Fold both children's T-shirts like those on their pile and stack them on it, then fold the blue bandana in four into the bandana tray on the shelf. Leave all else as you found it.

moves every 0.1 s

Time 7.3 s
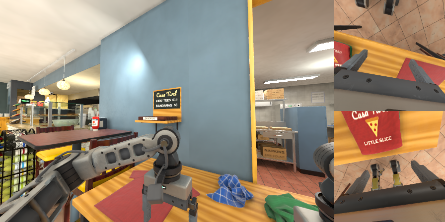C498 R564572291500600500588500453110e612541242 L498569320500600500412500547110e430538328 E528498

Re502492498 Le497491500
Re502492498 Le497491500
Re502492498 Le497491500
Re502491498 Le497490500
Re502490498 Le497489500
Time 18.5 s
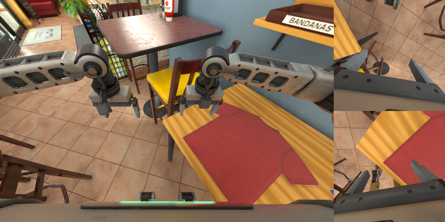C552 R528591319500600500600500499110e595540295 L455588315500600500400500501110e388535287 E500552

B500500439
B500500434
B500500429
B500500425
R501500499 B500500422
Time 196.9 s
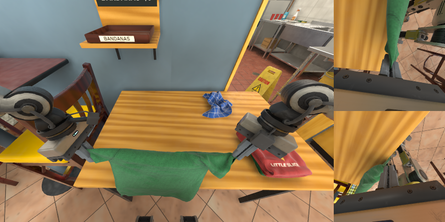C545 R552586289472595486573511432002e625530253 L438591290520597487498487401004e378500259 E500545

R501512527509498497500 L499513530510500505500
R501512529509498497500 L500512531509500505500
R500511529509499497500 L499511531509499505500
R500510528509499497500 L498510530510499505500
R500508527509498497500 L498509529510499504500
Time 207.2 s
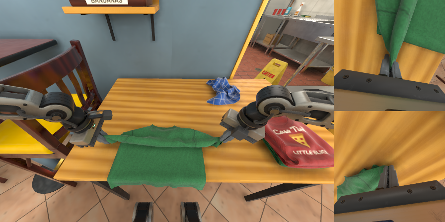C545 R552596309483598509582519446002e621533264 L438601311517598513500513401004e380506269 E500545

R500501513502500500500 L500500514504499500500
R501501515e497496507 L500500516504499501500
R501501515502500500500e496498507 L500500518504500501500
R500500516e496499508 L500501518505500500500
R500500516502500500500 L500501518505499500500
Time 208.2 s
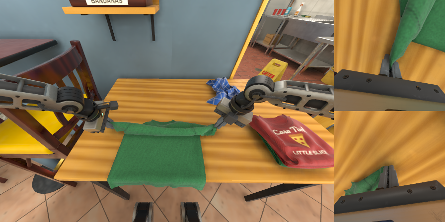C545 R552597327483597515582522447002e617533272 L438601330515594531502531405004e385505276 E500545

R500500517501500500500 L501499518506499500500
R499500516501500500500 L500500517506500501500
R499500515 L499499517506500501500
R499500514501500500500 L500499515505499500500
R499500513 L500500513504499500500
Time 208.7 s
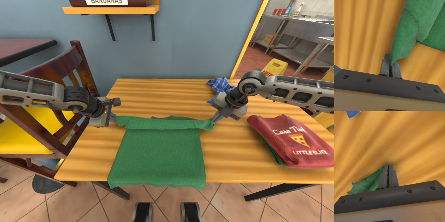C545 R552597335483597516582523447002e614533277 L438601339514591540503540408004e387507279 E500545

R500500512501500500500 L500500512504500500500
R500500510501500500500 L500499510503500500500
R500500506501500500500 L500499506502500500500
hold
hold
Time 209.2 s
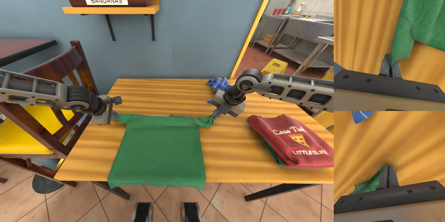C545 R552597339483597517582524447002e612534279 L438601342514589543502544410004e388507281 E500545

hold
hold
hold
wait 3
R500494498 L499494497499500499500
R500486495 L499487495498500499500
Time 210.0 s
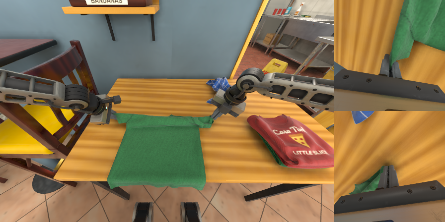C545 R552595338483597517582524447002e612533278 L438599341515589542503543410004e387507280 E500545

R500481492499500500500 L501482492498501498500
R500481490 L502481490497501497500
R500480489499500500500 L500480488497501497500
R500478488499500500500 L499479486497501497500e488497480
R501479485498499500500 L500479484496501497500e487500479
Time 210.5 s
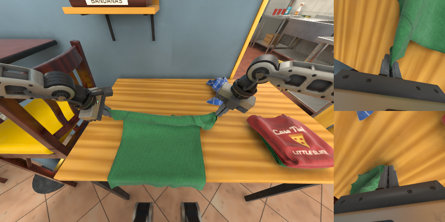C545 R552584332483597515582523447002e615530276 L438588335520590538504538407004e383503271 E500545

R501480484 L501480483496501497500e488500479
R501481482498500500500e506491490 L501481481496501496500
R499482479e506492490 L501482478496501495500
R499484476498500501500e506493488 L502484476495502494500
R500486475 L502485474495502494500
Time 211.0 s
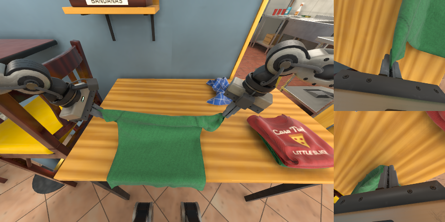C545 R552574321482598513581522446002e618526270 L439578324529591530504530405004e376505259 E500545

R500487475498499501500 L502486473495502495500
R499488474497499501500 L501488472495501495500
R499490476498500501500 L501490474495501495500
R499492477498500501500 L501492475496502495500
R500494479 L502495478497502496500
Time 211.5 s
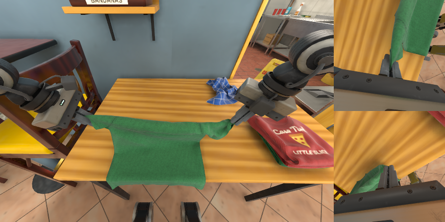C545 R552569308480598509581522446002e621525263 L439572309538590522503522403004e369516246 E500545

R501496482499500501500 L502496481497501497500
R501498489 L501498489498500498500
hold
hold
hold
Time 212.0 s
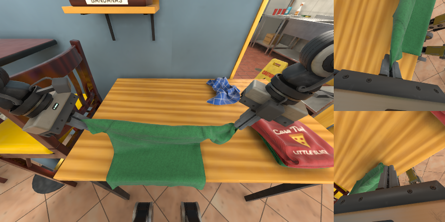C545 R552568304479597509581522446002e623525259 L440571305540589520504520402004e368522242 E500545

hold
hold
hold
hold
hold
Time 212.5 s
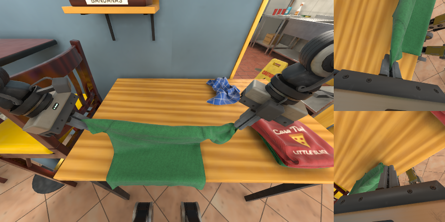C545 R552568304479597509581522446002e623525259 L440571306540589520504520402004e368522242 E500545

hold
hold
hold
hold
hold
R500500499 L500500499
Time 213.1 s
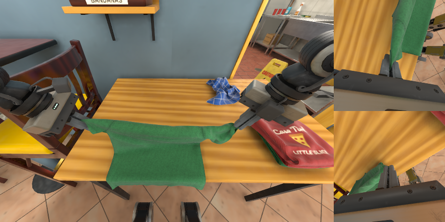C545 R552568304479597509581522446002e623525260 L440571306540589520504520402004e368522242 E500545

R498500494 L501500493
R495499488 L501500488
R493499485 L501500485
R494499486 L501500487
R497500492 L500499492
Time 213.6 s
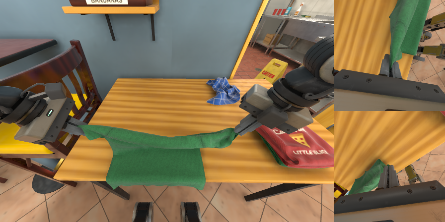C545 R550568298479597509581522446002e623525258 L440571300541589520504520402004e367531238 E500545

R499500498
L500500500
R500500500
hold
hold
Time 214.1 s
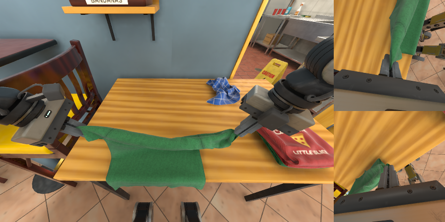C545 R549568297479597509581522446002e623525258 L440571299540589520504520402004e367532238 E500545

hold
Le500507500
Le501513502
L500500500e502517503
Le503520504
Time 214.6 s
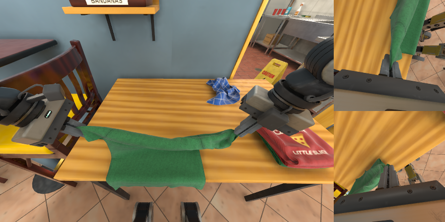C545 R549568297479597509581522446002e623525258 L440572299541589520504520402004e368537239 E500545

Le504525505
Le506531506
Le509533509
Le507522507
hold
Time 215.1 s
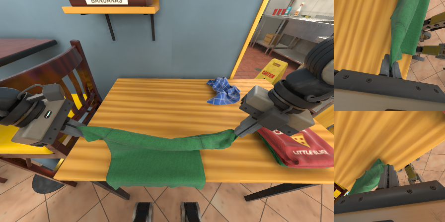C545 R549568297479597509581522446002e623525258 L440571299541589520504520402004e371552242 E500545

hold
hold
hold
Re500496500 Le501500499
Re500494500 Le502499498
R500501500e500493499 Le502497496
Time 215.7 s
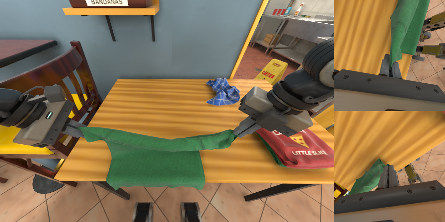C545 R549569298479597509581522446002e623525258 L440573299540589520504520402004e371553242 E500545

Re501492499 L500501500e502496495
Re501490499 Le503495494
Re501488499 Le503494493
Re500487499 Le504492493
Re500486500 Le504490492
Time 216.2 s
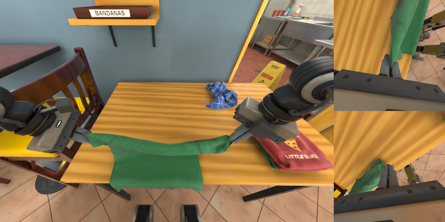C545 R549577297479597509581522446002e623527258 L440581299541589520504520402004e373558238 E500545

Re500485500 Le504489491
Re500485500 Le504489491
Re500485500 Le504488492
Re500485501 Le504487492
Re499485502 Le504487493
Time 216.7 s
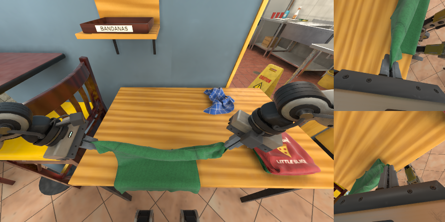C545 R549588297479597509581522446002e623530258 L440592299541589520504520402004e375563234 E500545

Re499485502 Le504487493
Re499485502 Le504487493
Re499487502 Le504487494
R500499500e499489502 Le503489495
Re499491502 L500499500e502491497
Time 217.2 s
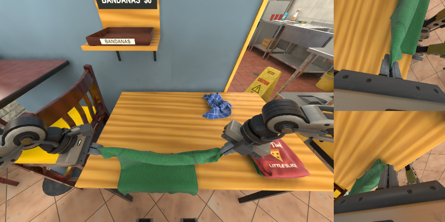C545 R549599297479597509581522446002e623533259 L440602299541589520504520402004e377566230 E500545

Re499493501 Le502493498
R500499500
Re500497501 L500499500e501497499
hold
hold
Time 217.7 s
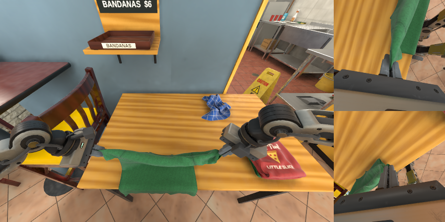C545 R549602298479597509581522446002e623534259 L440605299540589520504520402004e378567229 E500545

hold
hold
hold
R501499506 L500499506500500502500
R502498513 L499499513501500504500
R502498518501500499500 L499499519501499505500
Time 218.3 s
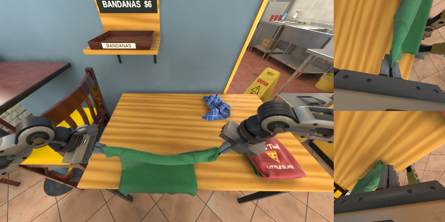C545 R550601301480597509581522446002e622534260 L440605303537591521503521402004e378568233 E500545

R503498520 L499499521501499506500
R502497522501500499500 L499498523501499507500
R502497524502500499500 L498498524501499507500
R502497525 L498497525501499507500
R502497524502500499500 L498497525502499507500
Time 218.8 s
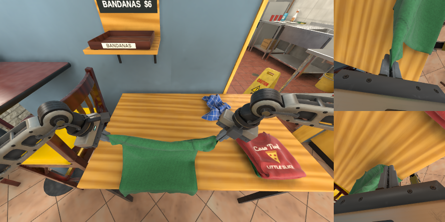C545 R551600314481598511582522447002e620534266 L439604316525594523502523403004e382572247 E500545

R503497523 L498497524502499507500
R503498522501500499500 L497498522501499507500
R502498519 L498498519501499506500
R501499515502500500500 L499498515501499504500
R501499509 L499499509
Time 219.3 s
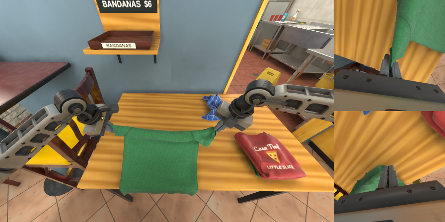C545 R552599323482597514582522447002e617534271 L438603326515596525501525403004e387574259 E500545

L500500503501500501500
L500500500
hold
hold
Le494491502
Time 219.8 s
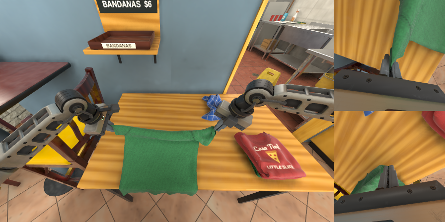C545 R552599324482597514582523447002e617534271 L438603326514596526501526403004e387574259 E500545

Le486478504
Le483471506
Le485471506
Le488473506
Le490473506
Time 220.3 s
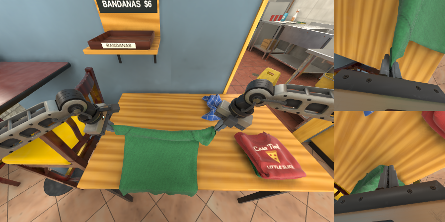C545 R552599324482597514582523447002e617534271 L438603326514596526501526403004e380560262 E500545

Le492475505
Le493476505
Le495479505
Le496479505
Le497479505
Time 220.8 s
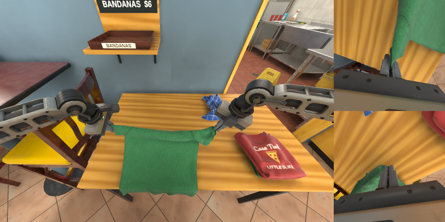C545 R552599324482597514582523447002e617534271 L438603326514596526501526403004e376548265 E500545

Le498481505
Le498480505
Le499481505
Le500482505
Le501483505
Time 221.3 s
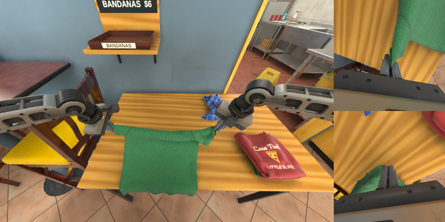C545 R552599324482597514582523447002e617534271 L438603326514596526501526403004e375538267 E500545

Le501483505
Le502482506
Le503481507
Re501499500 Le503480507
Le505473508
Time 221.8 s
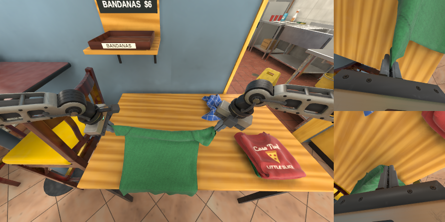C545 R552599324482597514582523447002e617534271 L438603326514596526501526403004e376529270 E500545

Le507475508
Le507480507
hold
hold
hold
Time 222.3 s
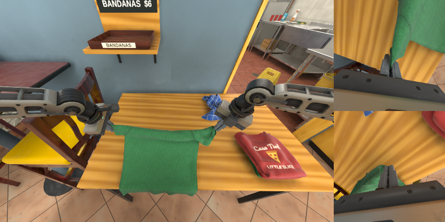C545 R552598324482597514582523447002e617533271 L438603326514596526501526403004e378520272 E500545

hold
hold
hold
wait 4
R499500507 L499500507
R499500515 L498500515501500501500e503506506
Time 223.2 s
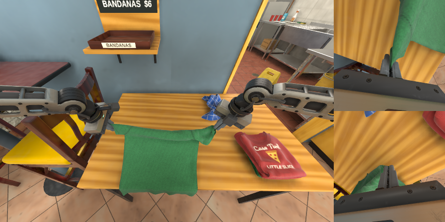C545 R552598326482597514582523447002e617533272 L438603328514596526501526403004e379520273 E500545

R498501519501500499500 L497501519e502510506
R498501519502499499500 L497501519501500501500e502510506
R498501519502499500500 L497501520502500501500
R499501519 L497501521503499501500
R498501520502499500500 L498501521
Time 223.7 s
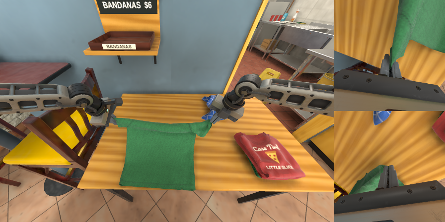C545 R551600336483597516582523448002e613535278 L437605339512595529501529404004e381525277 E500545

R497501519503499500500 L497501521502500501500
R497501518 L497502520503500501500
R498501518502500500500 L497503518503500501500
R498502517503499499500 L497503517502500501500
R499503515503499499500 L497503515502499502500
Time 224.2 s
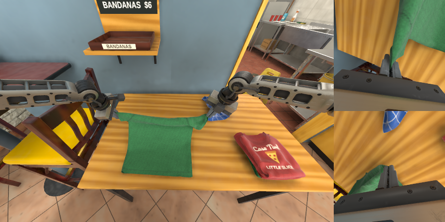C545 R550601346483596520583525451002e609536283 L435606349510594532501533405004e384526282 E500545

R499504512503499500500 L498503513503499502500
R499505510 L498503511503500501500
R499505507502499500500 L499503507502500501500
R499506504502499500500 L499506503502500501500
R500511500 L499511499501500501500
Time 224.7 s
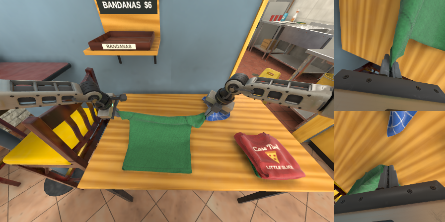C545 R549604350482596523584527453002e607537285 L434609353507593536500536407004e386527284 E500545

R500516497 L499515497499500500500e504502504
R500519496499500500500e499504501 L500518496498500500500e504504505
R500518495 L501517495498500500500
R500513495499500500500 L501515493498500500500
R500512492 L500512493498500499500
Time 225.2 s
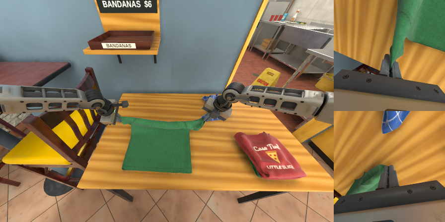C545 R549612347483596522584526453002e606539285 L435617350507594533500533406004e388529286 E500545

R501508490499500500500 L500508490497500499500
R501507487498500500500 L500506487496500499500
R501506485498500500500 L500506484496500499500
R500506485498500500500 L500507483497500499500
R500506485 L500507483497501499500
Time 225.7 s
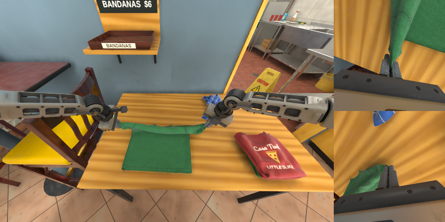C545 R549616340482597519584525452002e608540283 L435620343509596527501527404004e386530284 E500545

R500506485498499500500 L500507483497501499500
R500507485 L500508484497500499500
R500508486498500500500 L500508485497500499500
R500508487498500500500 L500509487497500499500
R499508489498500500500 L500510488497500499500
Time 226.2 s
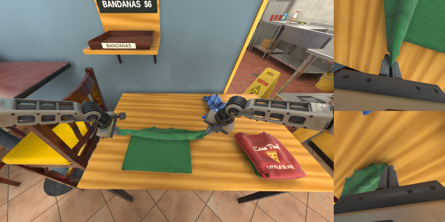C545 R549620333482597516584523452002e610542280 L435625335511597522501522402004e384532281 E500545

R499510489498500500500 L500510488497501499500
R500510489 L500509488497501499500
R500509489498499500500 L501510488
R500509490 L501510489498500499500
R500509491499500500500 L500509490497500499500
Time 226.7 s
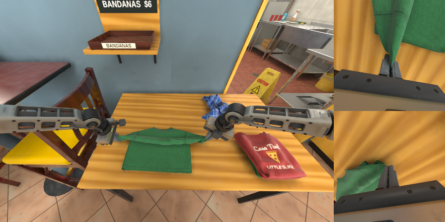C545 R549625327482598513585522451002e611543279 L435630328513598517500517402004e383534280 E500545

R501509491499500500500 L499508491e498508496
R501509491498500500500 L500508492498500500500
R500509492 L501508492498500499500
R500508493499500500500 L501508494
R500506494 L500507494499500500500
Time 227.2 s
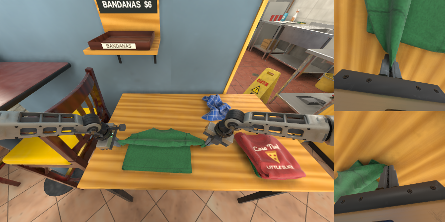C545 R549630323482598510585521451002e611545278 L435635324514598514500514401004e383538279 E500545

R500503497 L500504496499500500500
hold
hold
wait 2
R500501500499500500507 L499500501500500500506
R501501500500500500515 L499500501500500500513
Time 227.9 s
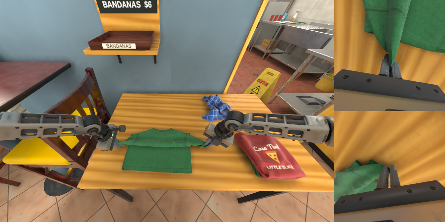C545 R549631322482598510585520451008e611546278 L435636324514598513500514401009e383538279 E500545

R501500500 L498500500
R502500500500500500508 L498499500500500500509
R502500500 L498499500
R503499500500500500505 L498500500500500500504
R503499500 L497500500
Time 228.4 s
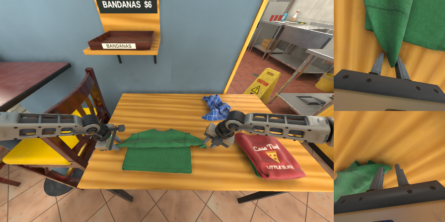C545 R550631322482598510585520451030e612546277 L434635324514598514500514401030e382538278 E500545

R502498500 L497498500
R503495500 L496494500
R504491500 L496489500
R504488501 L495485500
R504486501 L496481500
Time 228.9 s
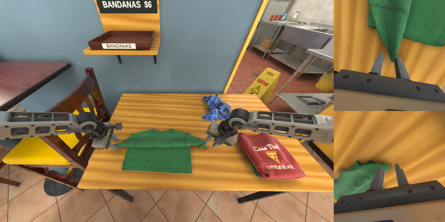C545 R552627322482598510585521451030e613544275 L432631324514598514500514401030e380536276 E500545

R505484500 L496479500
R506483500 L497479500
R504489500 L498486500
L499495500
hold
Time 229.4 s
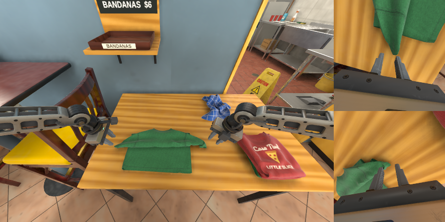C545 R554621322482598510585521451030e615541273 L430623324514598514500514401030e378533272 E500545

hold
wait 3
R497500502500499499500 L503500502501504501500
R493500503501498499500 L506500503502507502500
R491500505502497499500 L508500505502509502500
R490499505503497499500 L509500505503510502500
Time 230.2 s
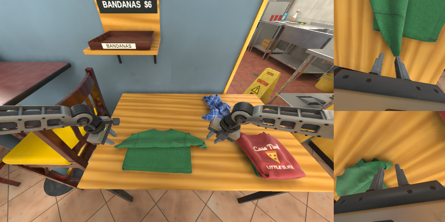C545 R552621323483598511586520453030e614542275 L432623325513598514491516402030e379533274 E500545

R489499507503497499500 L510500506503511503500
R487499507503497499500 L511500507503512503500e508497512
R487499508503496498500 L512499508504513503500e509495513
R487500508503496498500e490499513 L513499508504514504500e509497512
R486500508503496499500 L513499508504514504500
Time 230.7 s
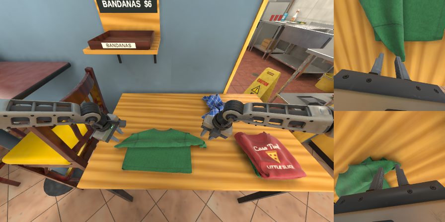C545 R545620327485598515590520460030e609542281 L438622329511598518468521408030e383532281 E500545

R485500509504496499500 L513499509504515504500
R484500509504495498500 L514499509504516504500
R484500508503495498500 L514499509505516504500
R483499509504495498500 L514500509505516504500
R483499509504495498500 L514501509505516504500
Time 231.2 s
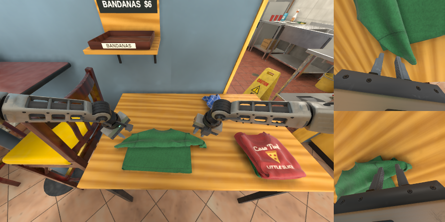C545 R536620332486597521593520470030e603543287 L446622334510597523441524423030e389532287 E500545

R483500509504495499500 L515500509504517504500
R484501509504495499500 L515499509504517504500
R484500509504495498500 L515499510505516504500
R484500509504496498500 L515499509505516504500e513496511
R483500509504496498500 L514499509505517505500
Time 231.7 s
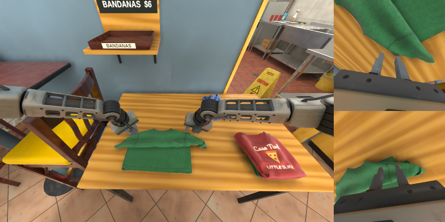C545 R528620337487596527596518480030e596544293 L454622339510595528419524447030e395531292 E500545

R484500509504495499500 L514498509505516505500
R484500508504495499500 L514499509504515504500
R484500508503496498500 L514499508504515503500
R485500508503496498500 L514499508504515503500
R486499508504496499500 L513499508504514504500
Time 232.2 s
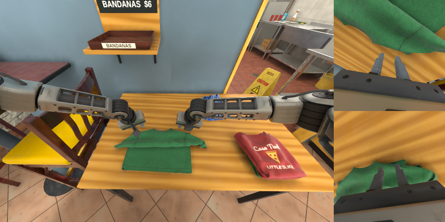C545 R519620342488594532598516489030e588545298 L462621343512594533405521476030e402530297 E500545

R486500507503496499500 L513499507504513504500
R486500507503496499500 L512499507503512503500
R488500507503496499500 L511499507503512503500
R489500506503497499500 L511499506503511503500
R491500505502498499500 L510499505503509502500
